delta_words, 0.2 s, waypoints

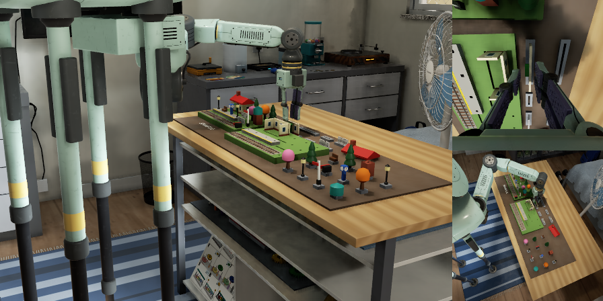R 211 399 1738, 0 100 0, 89 0 45, 24. Base. Camera 478, 0 29 96, 100 0 0

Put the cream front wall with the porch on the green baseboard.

R down 1 tipaway 0 B500500500
